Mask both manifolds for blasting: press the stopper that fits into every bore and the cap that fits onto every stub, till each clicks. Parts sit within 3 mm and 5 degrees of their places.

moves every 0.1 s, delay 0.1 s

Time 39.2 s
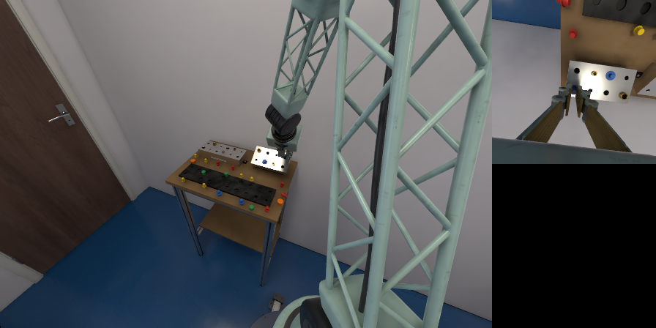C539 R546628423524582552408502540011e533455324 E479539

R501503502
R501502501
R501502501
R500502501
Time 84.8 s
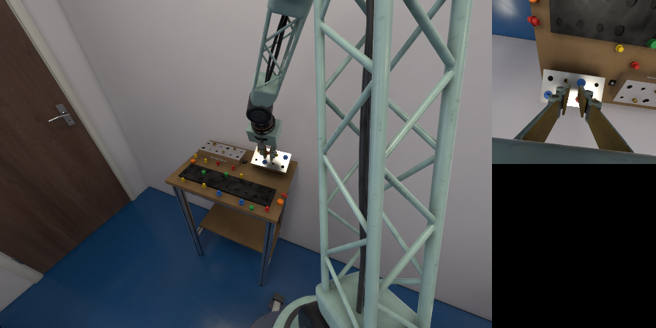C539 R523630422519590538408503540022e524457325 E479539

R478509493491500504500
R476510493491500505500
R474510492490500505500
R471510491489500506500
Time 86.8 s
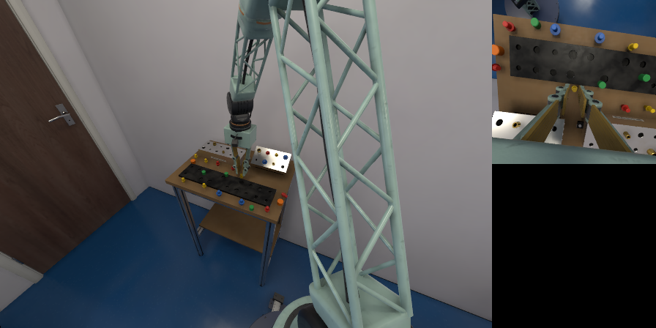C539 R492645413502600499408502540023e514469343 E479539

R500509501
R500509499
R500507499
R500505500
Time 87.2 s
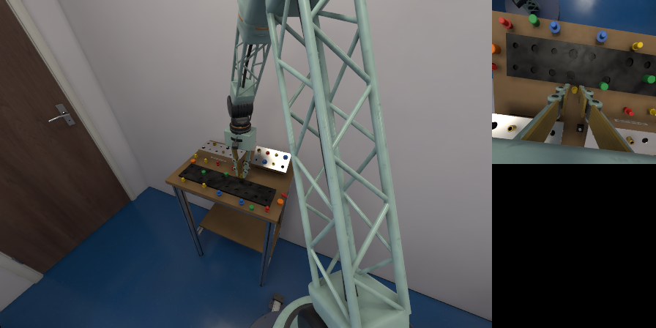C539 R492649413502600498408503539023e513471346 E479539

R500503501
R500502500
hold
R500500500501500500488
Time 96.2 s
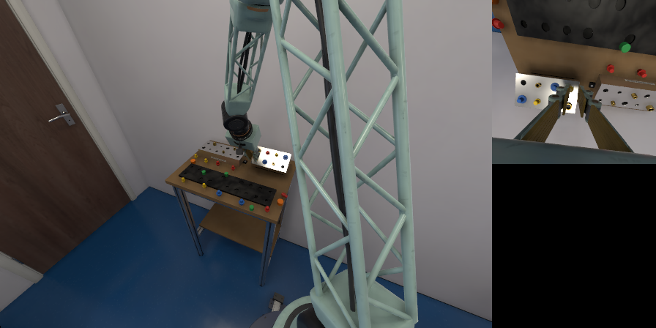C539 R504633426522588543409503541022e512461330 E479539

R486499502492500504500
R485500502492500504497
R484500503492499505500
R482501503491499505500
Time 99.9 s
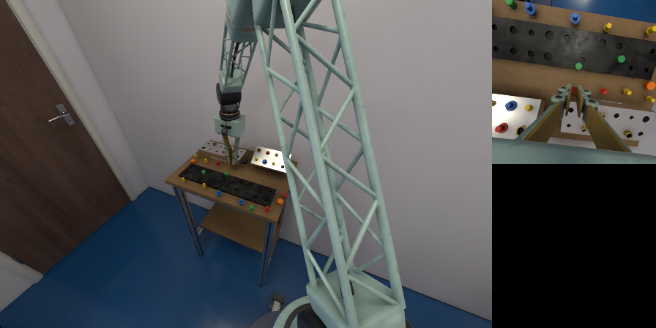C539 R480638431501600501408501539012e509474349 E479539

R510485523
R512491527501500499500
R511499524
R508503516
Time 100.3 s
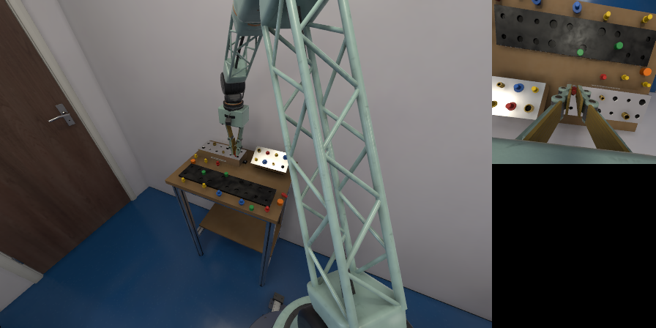C539 R485633441502600501408501539012e512476352 E479539

R504508508502500499500
R501510503
R500506500
hold
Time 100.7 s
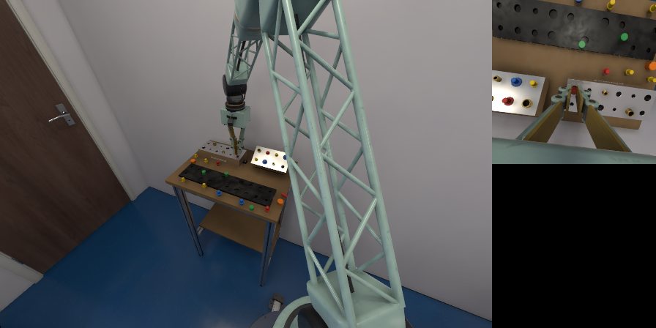C539 R486637443503600502408502539012e511478355 E479539

hold
hold
R499501500499500501500
R499502499
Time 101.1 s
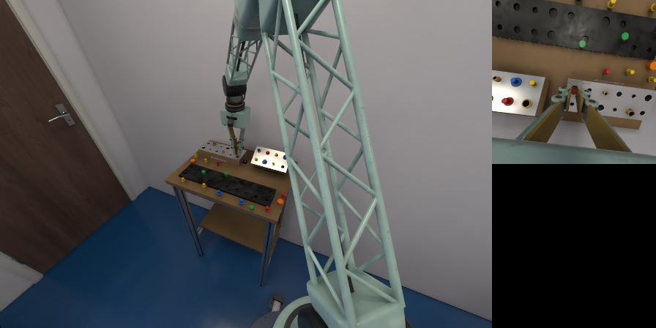C539 R486637443502600502408501539012e512478355 E479539

R499503500
R499504500
R500504500
R500504500
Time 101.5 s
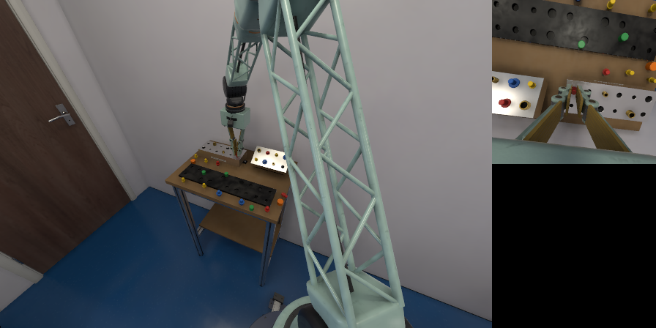C539 R485638443502600501408501539012e511478356 E479539

R500504500
R500505500
hold
R500502500
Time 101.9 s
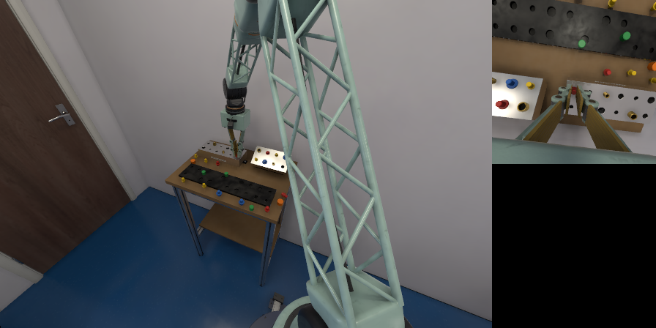C539 R485640443502600501408501539012e511479356 E479539

R500502500
R500502500
R500502500
hold
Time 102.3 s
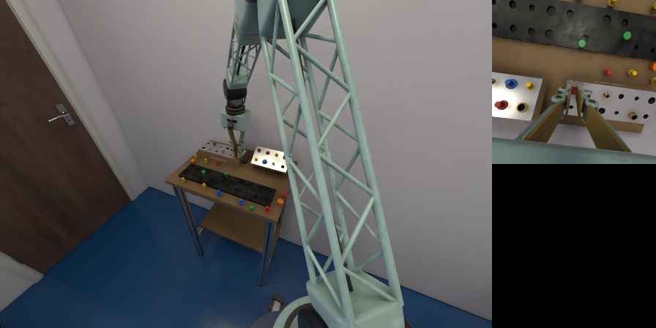C539 R485640443502600501408501539012e511479357 E479539

R500502500
R499502500
R499503500
hold
R500500500
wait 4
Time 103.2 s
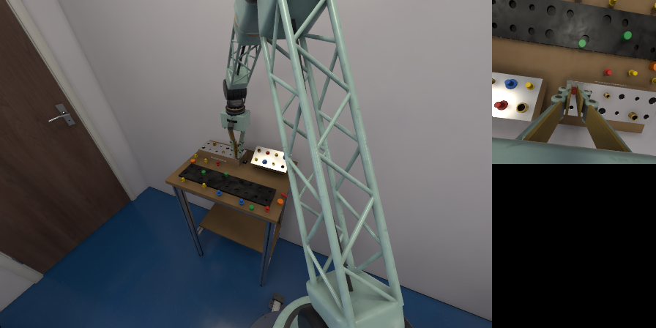C539 R485640443502600501408501539012e511479357 E479539

hold
R499500500
R499499500
hold
hold
hold
R499499500500500500510
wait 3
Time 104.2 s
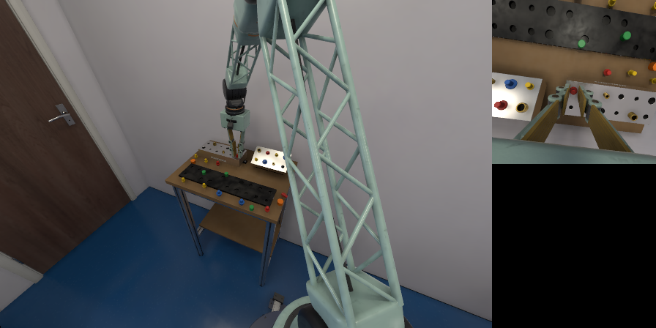C539 R485640443502600501408501539022e511479357 E479539

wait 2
R501493500
R499486500
R489484499
R478489498499500500504
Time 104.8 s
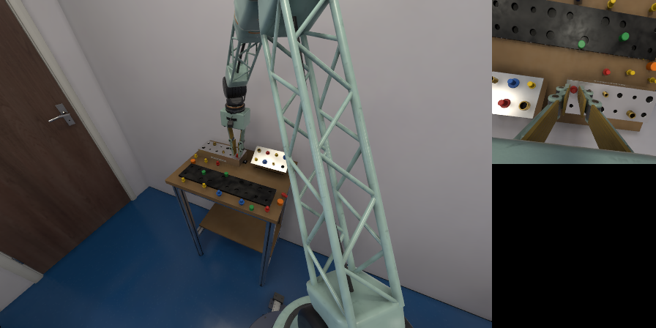C539 R484636443502600501408501539022e510477354 E479539

R468495496
R462500495499500500500
R461508494
R465515495499500501497
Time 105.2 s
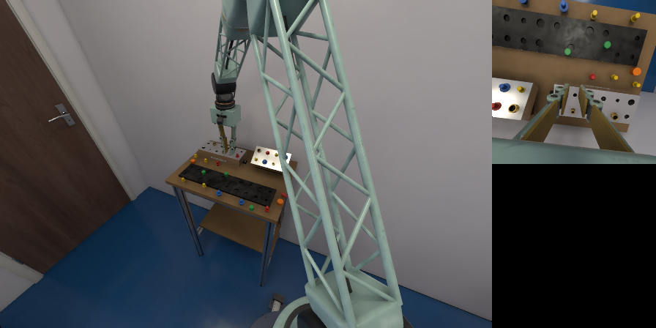C539 R470635441502600500408502539026e502480354 E479539

R472518496
R479517497
R488514498
R494513500
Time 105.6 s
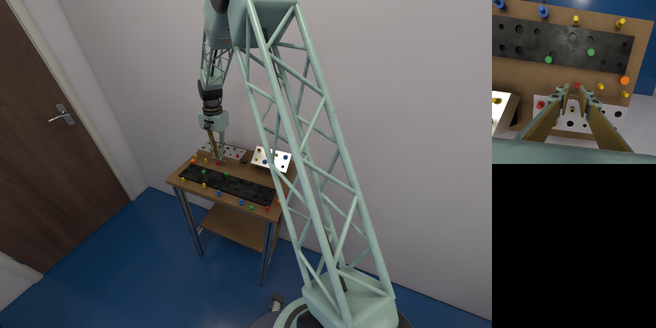C539 R459642439503600499408503539023e495484357 E479539

R498507500
R500502500500500501500
hold
R500500500
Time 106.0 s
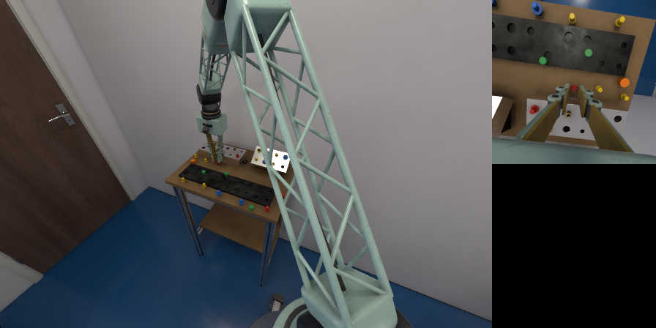C539 R458645440502600499408502539023e495485358 E479539

R499500499
R499503499
R499507500
R500509500
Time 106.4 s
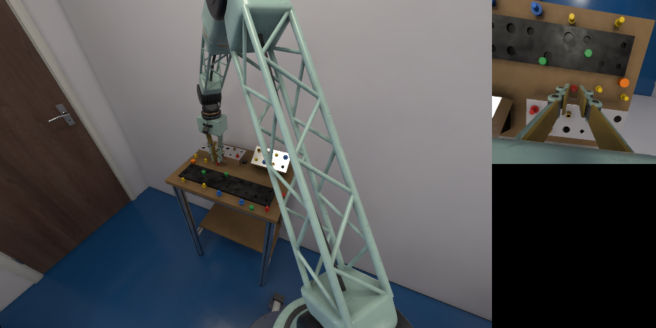C539 R457646439501600499408502539023e495486358 E479539

R500509499
R500507500
R500505500
R500503500
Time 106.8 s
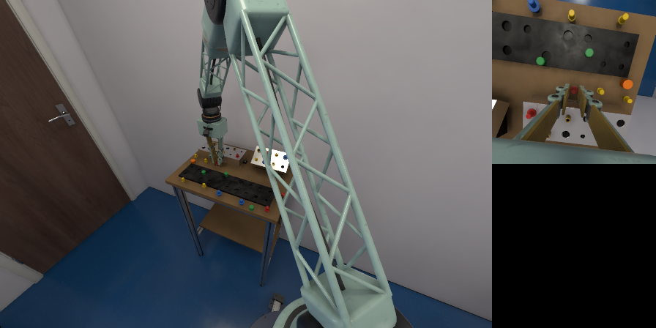C539 R457649439501600499408502539023e494487359 E479539

R500502500
hold
R500500500499500500488
hold
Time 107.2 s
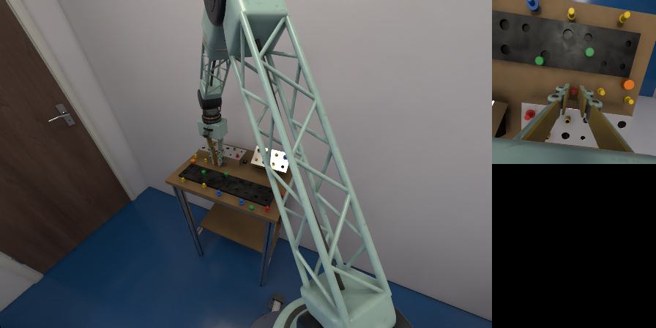C539 R457650439501600499408502539023e494488360 E479539

R500500500500500500500
hold
R500500500500500500497
hold
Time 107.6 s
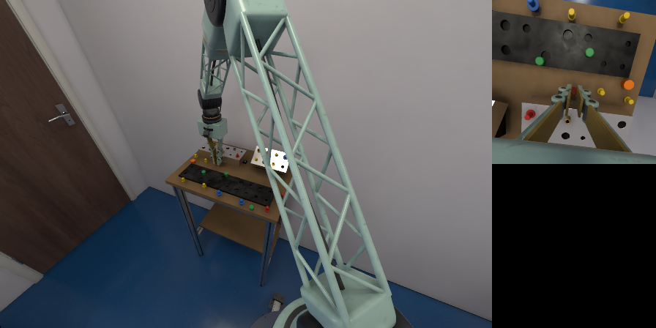C539 R457650439501600499408502539012e494488360 E479539

hold
R500500500500500500496
R500500500500500500508
hold
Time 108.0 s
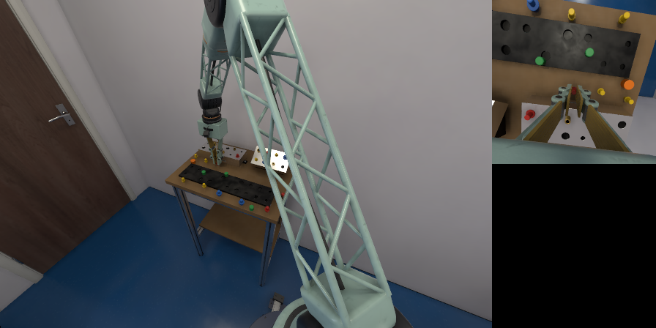C539 R457650439501600498408502539011e494488360 E479539

hold
hold
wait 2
R499493500
R499485500
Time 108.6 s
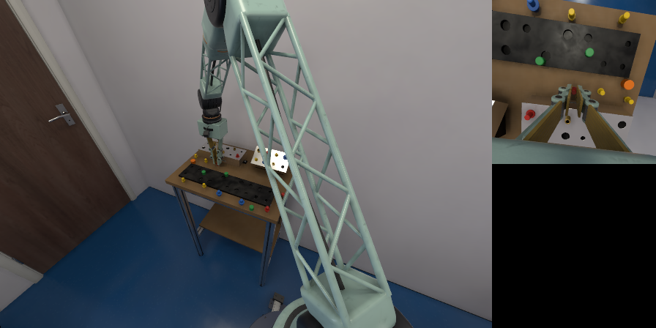C539 R457649439501600498408502539012e494487359 E479539

R499476502
R498474506
R494475514
R490479523
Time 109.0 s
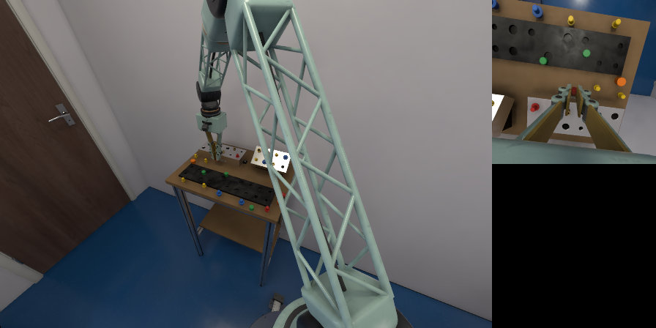C539 R456639441501600499408502539012e496484357 E479539

R486483528
R484486529
R484493531
R484499532
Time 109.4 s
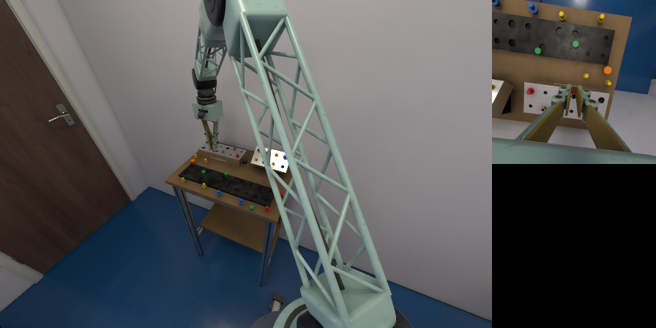C539 R450631453502600497408503539012e492491363 E479539

R485502534
R485502535
R486502536502500501500
R486503534
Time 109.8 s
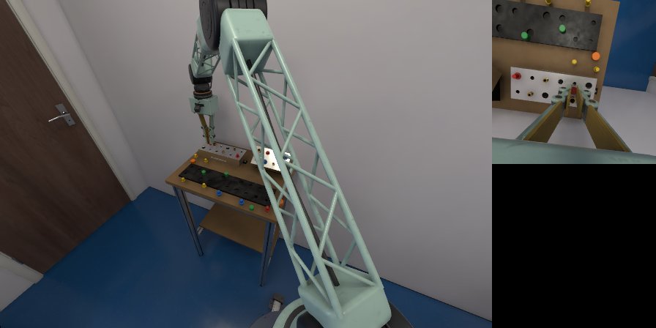C539 R444631468502600497408503539012e488504372 E479539

R489506526
R492509518
R495511509
R497512503
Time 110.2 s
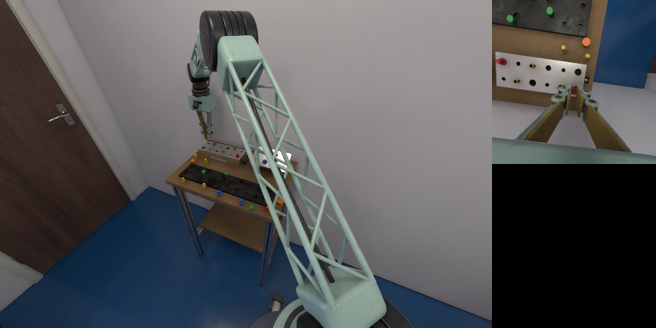C539 R439634478502600497408503539012e485512378 E479539

R499507500
hold
hold
hold
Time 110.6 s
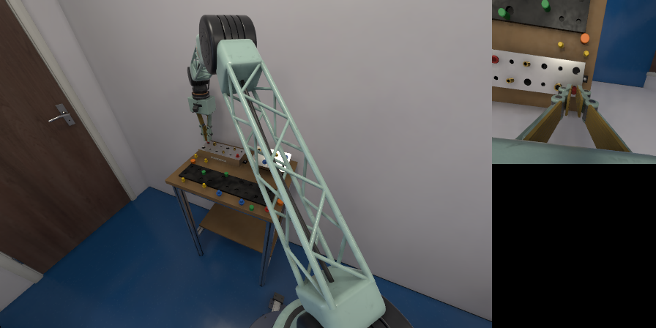C539 R439636478501600499408502539012e485512378 E479539

R500501500
R500502500
R500503499
R501503499
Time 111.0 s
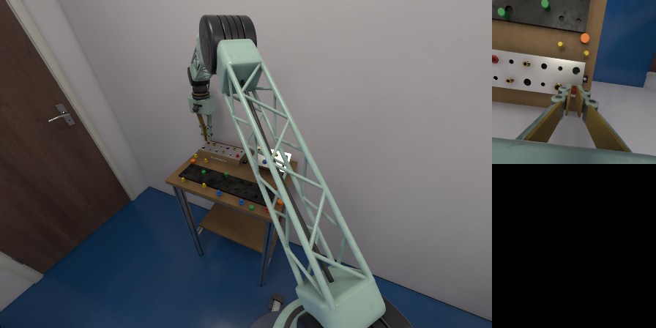C539 R439637478501600499408502539012e485513378 E479539

R501504499
R500504500
R500505500
R500505500
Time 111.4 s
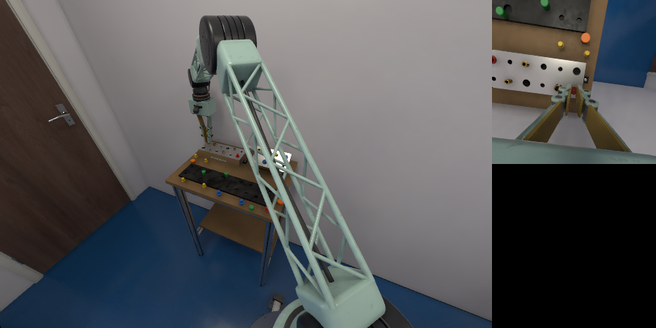C539 R439638478501600498408502539012e485513378 E479539

R499505500
R499503500
R499502500
R500502500
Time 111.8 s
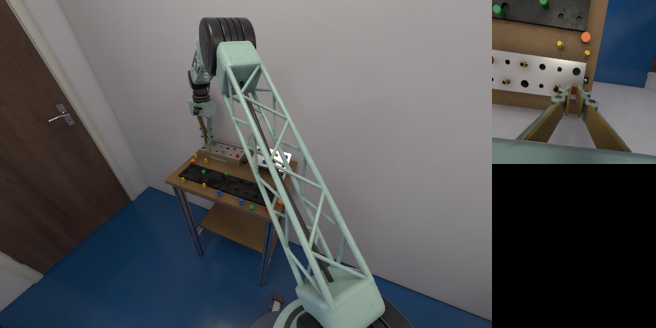C539 R439640478501600499408502539012e485514379 E479539

hold
R500502500
R500503500
hold
R500504500
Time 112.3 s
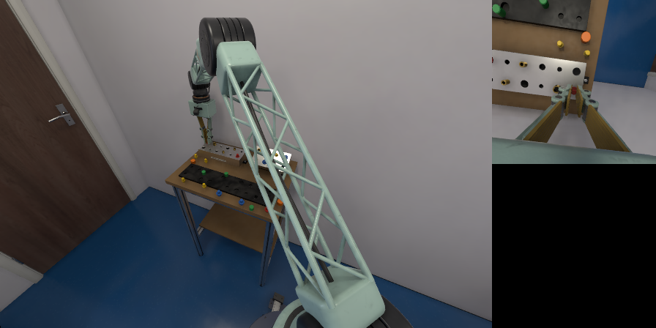C539 R439640478501600499408502539012e485514379 E479539

hold
R501505499
R500500500
hold
R500500500
hold
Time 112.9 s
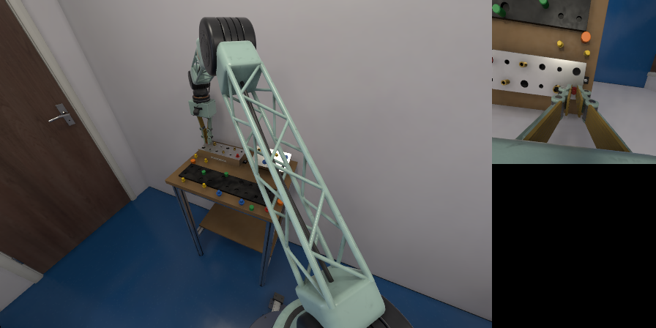C539 R439640477501600498408502539012e485514379 E479539

hold
hold
R501500499
R501499499
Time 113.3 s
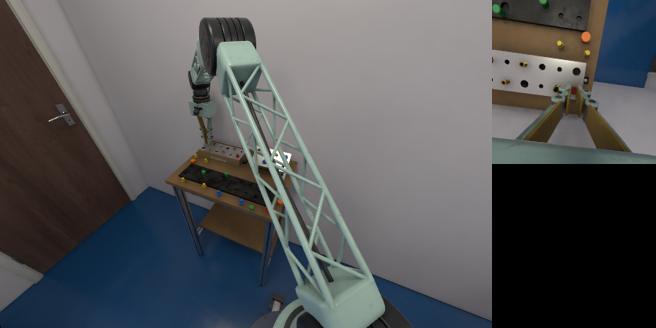C539 R439640477501600499408502539012e485513379 E479539

hold
hold
hold
R500500500
hold
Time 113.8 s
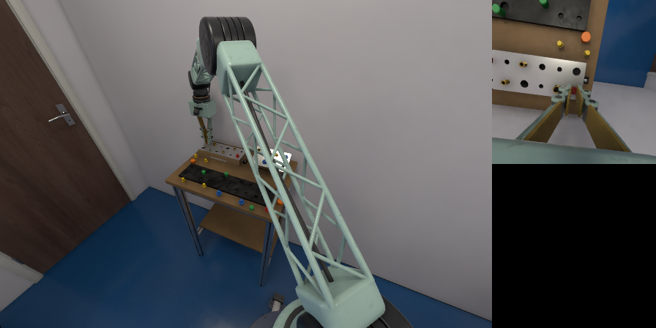C539 R439640477501600499408501539012e485513379 E479539

hold
hold
R500500500500500500514
R500500500500500500510
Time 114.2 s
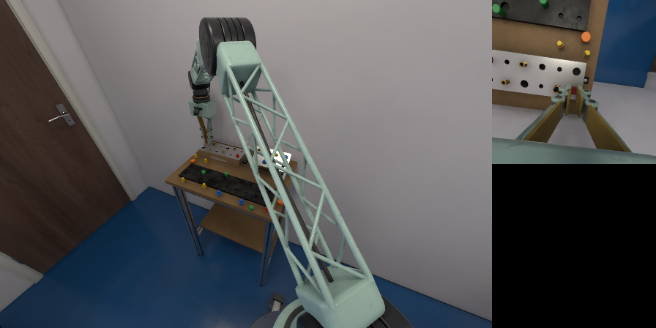C539 R439640478501600499408502539012e485513379 E479539

hold
hold
hold
hold
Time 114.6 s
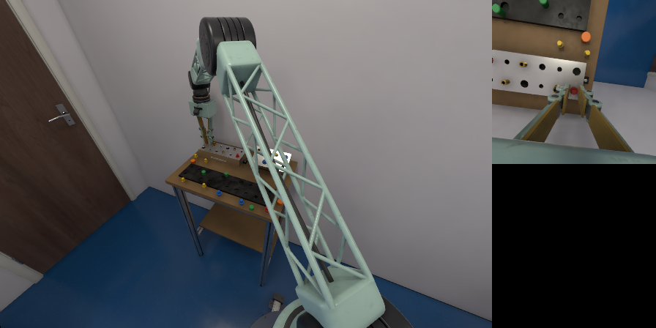C539 R439640478501600499408502539022e485513379 E479539

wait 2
R500492499
R499484497
R493484490
R485492482
